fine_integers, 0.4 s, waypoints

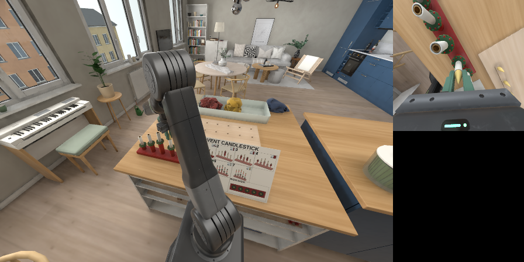R 447 335 205, 0 0 -100, 90 -44 0, 17. Base. Head 15 40. Camera -87 23 755, 74 19 -64, 25 -97 0
44674,33512,20533,26618,16665,-96,1746,0,0,0,2562,7000

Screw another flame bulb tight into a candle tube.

44674,33512,20533,27052,15947,38,3246,-8,2,0,2532,6995
